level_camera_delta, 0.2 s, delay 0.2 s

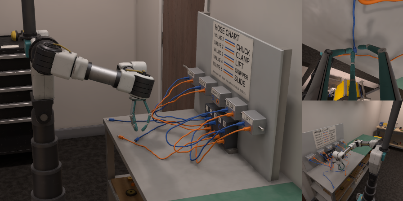R -63 972 2245, -2 98 -22, 45 -19 -87, 14, tips 0 -7 200, 23 14 200, -5 3 200. Base. Camera 1025, 0 34 94, 100 -1 0

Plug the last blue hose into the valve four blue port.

R503526499498498500499t500501499i499500500m500499500 B500500500
